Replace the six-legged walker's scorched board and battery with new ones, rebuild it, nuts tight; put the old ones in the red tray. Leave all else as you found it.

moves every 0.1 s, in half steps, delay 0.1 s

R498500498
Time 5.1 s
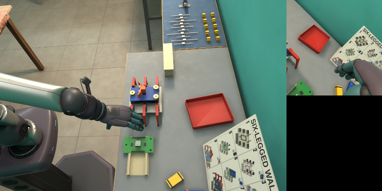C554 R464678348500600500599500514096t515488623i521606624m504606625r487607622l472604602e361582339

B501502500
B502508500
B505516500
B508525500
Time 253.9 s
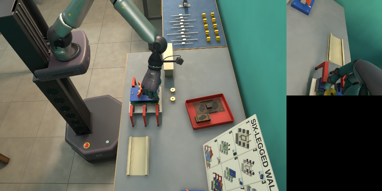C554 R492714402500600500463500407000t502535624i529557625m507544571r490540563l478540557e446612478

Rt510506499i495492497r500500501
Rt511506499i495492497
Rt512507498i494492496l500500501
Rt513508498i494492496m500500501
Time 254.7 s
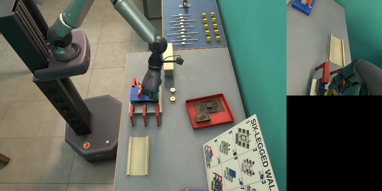C554 R492715402501600500463500407007t507531623i519562626m507544572r490540564l478540558e446612478

Rt509498500i497502500
Rt508495500i497505500
Rt507495500i498505500
Rt499497500i503503500
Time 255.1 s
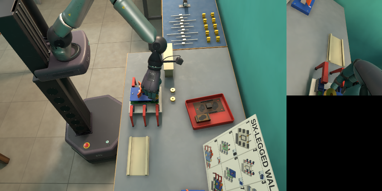C554 R492714402500600500463500407013t515527624i515566626m507544573r490540564l478540558e446612478

Rt490500500i510499500
Rt484505500i514495500
Rt486508500i513493500
Rt494509500i506492499
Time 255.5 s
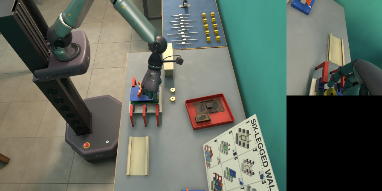C554 R492714402500600500463500407012t503527624i527564626m507544573r490540564l478540558e446612478

Rt504511499i498490498
Rt510513499i493487497
Rt511508499
Ri494491497
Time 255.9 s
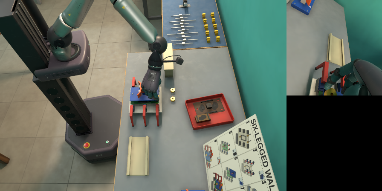C554 R492714402500600500463500407000t502535624i529557626m507544573r490540564l478540558e446612478

Rt511507498
R498500500t512508498i494491496
Ri493491496
Rt513509497i493491496
Rt513510497i494490496
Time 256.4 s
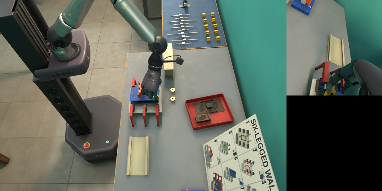C554 R492714402500600500463500407004t505533624i524560626m507544573r490540564l478540558e446612478

Rt513510497i495489496
Rt513511497
Rt510498501i497501500
Rt510495501i498504500
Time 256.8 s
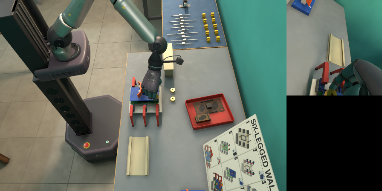C554 R492715402500600500463500407007t507531623i517562626m507544573r490540564l478540558e446612478

Rt508494500i498505500
Rt502496499i501503499
Rt492499499i507500499
Rt486504500i513497500
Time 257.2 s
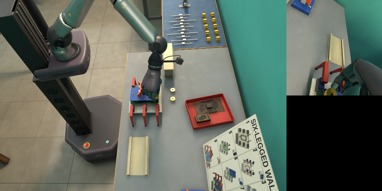C554 R492715402500600500463500407015t516525624i515567626m507544573r490540564l478540558e446612478

Rt485507500i514493500
Rt491508500i509492500
Rt500510500i501490499
Rt507512499i494488497
